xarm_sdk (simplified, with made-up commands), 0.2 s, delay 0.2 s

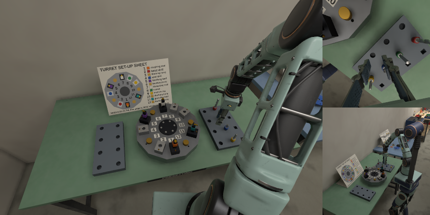R 474 -153 96, 0 1 -100, 96 -29 -1, 36. Base. Camera -2 137 724, 65 2 -76, 3 -100 0
arm.set_servo_cartesian([474.2, -153.1, 96.3, -179.7, -0.4, 73.4])
arm.set_gripper_position(219)
base.move(0.0, 0.0, 0.0)

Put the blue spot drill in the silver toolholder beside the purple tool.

arm.set_servo_cartesian([473.8, -212.9, 77.0, -180.1, -0.1, 73.4])
base.move(-0.2, 0.0, 0.0)
